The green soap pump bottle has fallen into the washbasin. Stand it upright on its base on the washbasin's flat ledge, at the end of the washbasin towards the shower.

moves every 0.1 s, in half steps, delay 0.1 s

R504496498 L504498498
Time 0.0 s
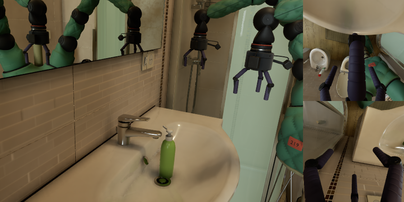C517 R559548575502600501541500409102e643458571 L589552458501600502459499591102e670460437

R501500490502494504500
R501508474506488508500
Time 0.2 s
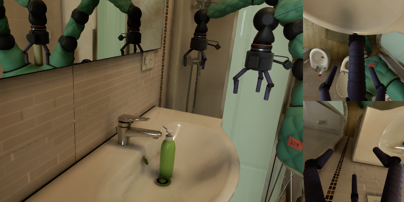C517 R559549574502600501541500409102e643458571 L589552458501600502459499591102e670460437

R499518454511478511500 L502496500
R500528436513470515500
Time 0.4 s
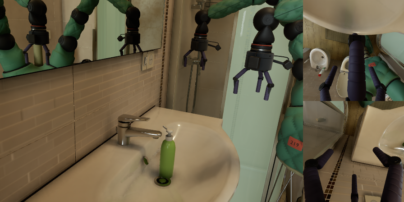C517 R559550571498600503546504411102e644457570 L589552458501600502459499591102e670460437

R500534426515464519500
R498534422517460521500
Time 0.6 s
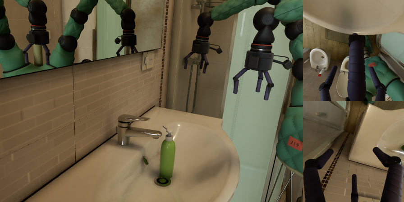C517 R559553565493599507554510416102e645457568 L589552458501600502459499591102e669460437

R497534420517458523500
R495534418517460523500
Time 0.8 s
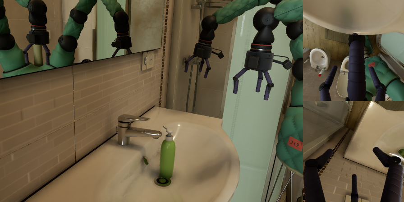C517 R558556558486598512563518424102e645456567 L589552458501600502459499591102e669460437

R495534418517460523500
R497534418517460521500
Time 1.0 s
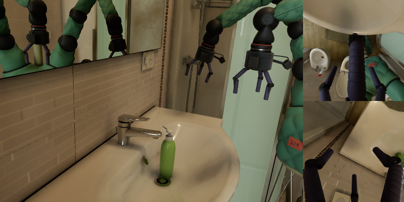C517 R558559551478596515570526433102e645456565 L589552458501600502459499591102e669460437

R497532418517460521500
R497532418517460521500
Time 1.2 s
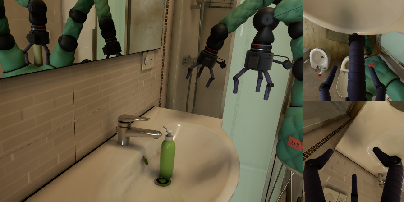C517 R557562544470594517575534444102e644457563 L589552458501600502459499591102e669460438

R497534418517460521500
R495534418515458521500
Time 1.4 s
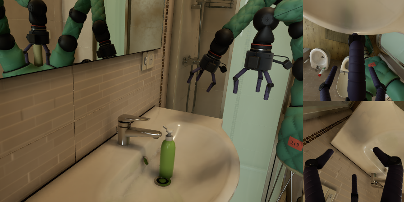C517 R557565537463591518579541455102e643458561 L589552458501600502459499591102e669460438

R497536418515458521500
R497534416515458523500
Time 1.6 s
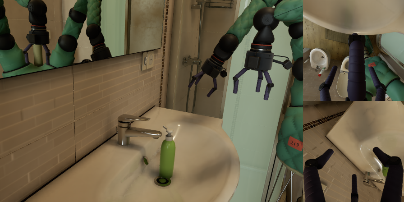C517 R556569530455588517581548467102e641459558 L589552458501600502459499591102e669460438

R497534416517460523500
R497532416517460523500
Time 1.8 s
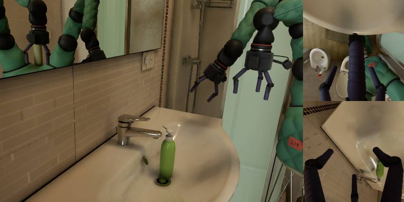C517 R556572523448584515581554479102e638462555 L589552458501600502459499591102e669460438

R497534418517460523500
R497532416517460523500
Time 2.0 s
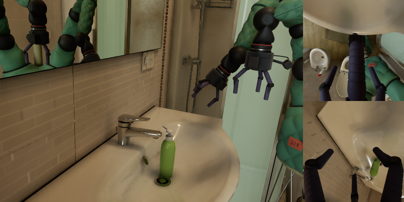C517 R556575516441580513579560492102e636464551 L589552458501600502459499591102e669460438

R497532416517460523500
R497532418517460521500
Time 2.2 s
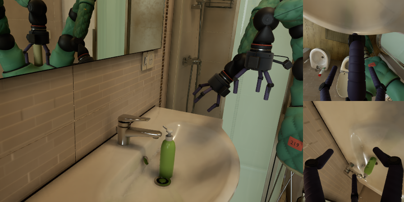C517 R556578509435575510576565504102e634467547 L589552458501600502459499591102e669460438

R497532418517458521500
R497532418517458521500
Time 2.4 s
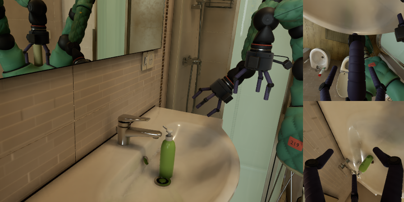C517 R556582502430571506571569516102e631471543 L589552458501600502459499591102e669460438

R495534418517458523500
R491536416517460523500
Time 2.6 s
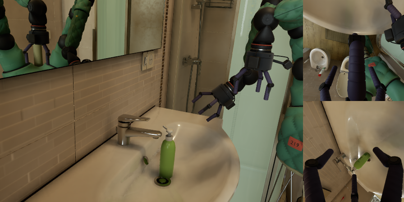C517 R556585495425566500564572528102e629474540 L589552458501600502459499591102e669460438

R481540415517460523500
R471544413517460523500
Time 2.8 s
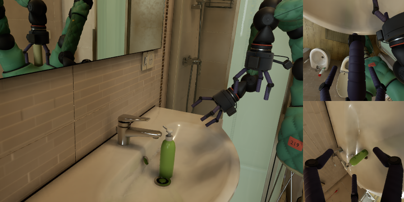C517 R555588487421561495555574539102e626479535 L589552458501600502459499591102e669460438

R461548414517460521500
R451550415515460521500
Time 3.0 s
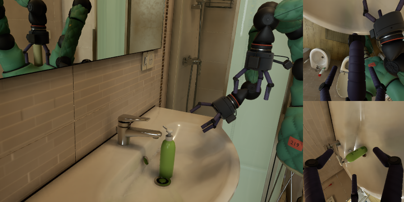C517 R552593480419557488545575549102e622485531 L589552458501600502459499591102e669460438

R448546425515464519500
R450540437513470517500
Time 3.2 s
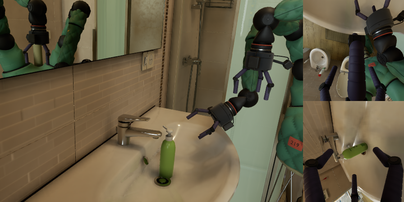C517 R548597473417553482535575557102e618491527 L589552458501600502459499591102e669460438

R461526456509480512500
R479512477
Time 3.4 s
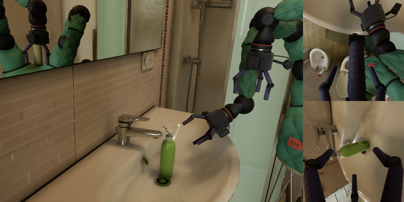C517 R544601468417551477528574561102e615496525 L589552458501600502459499591102e670460438

hold
hold
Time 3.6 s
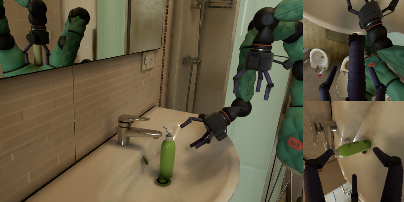C517 R543602467417550476526574562102e614497524 L589552458501600502459499591102e670460438

hold
hold
hold
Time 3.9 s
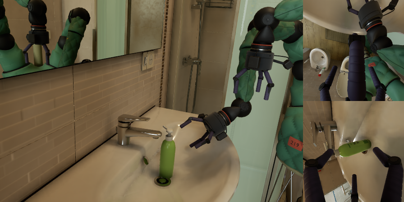C517 R543601467417550476526574562102e614497524 L589552458501600502459499591102e670460438

hold
R502494502
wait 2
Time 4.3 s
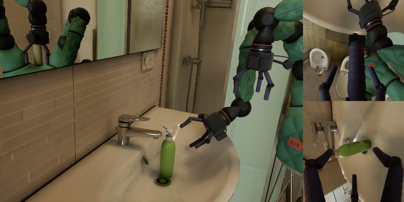C517 R543601467417550476526574562102e614497524 L589552458501600502459499591102e669460438

hold
R479510491500500502500
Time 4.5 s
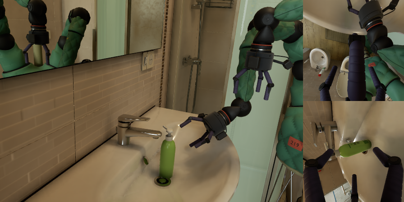C517 R543601467417550476526574562102e614497524 L589552458501600502459499591102e669460438

R457524484
R435540478
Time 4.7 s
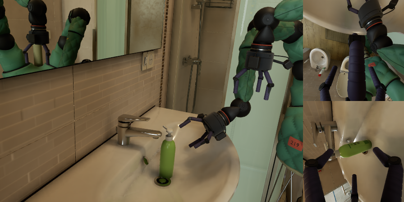C517 R540603466416549476526574562102e613499523 L590552458501600502459499591102e669460438

R427546476
R425548476
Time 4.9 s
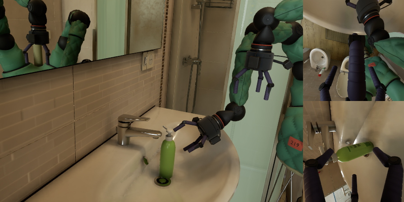C517 R533607464416549476526574562102e610505521 L589552457501600502459499591102e669460438

R429546476
R439540479
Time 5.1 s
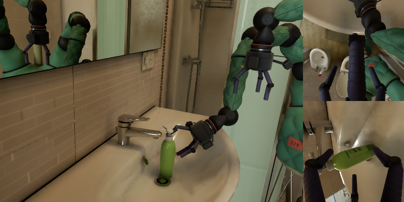C517 R527611462416549477526574562102e607510519 L589552458501600502459499591102e670460438

R451532483500498500460
R467520490500498502460
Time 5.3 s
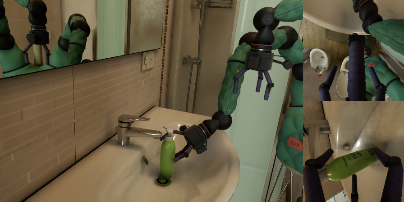C517 R522615461416549476526574562102e605515518 L589552458501600502459499591102e670460438

R482510495500500502460
R494502498
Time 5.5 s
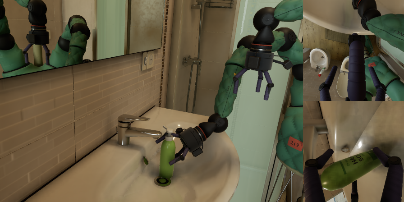C517 R520616460416549476525574562102e604517517 L589552458501600502459499591102e670460438

R500498498500500500500
R502496498500500500460
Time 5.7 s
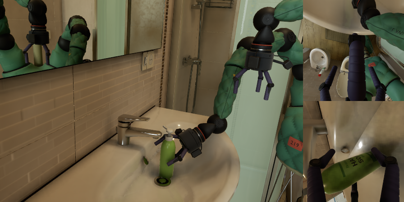C517 R519616460416549476525574562080e604517517 L589552458501600502459499591102e670460438

R504494500
R512484499
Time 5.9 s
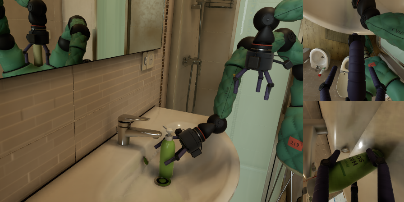C517 R519616460416549476525574562073e604517517 L589552458501600502459499591102e670460438

R524468499
R540444496
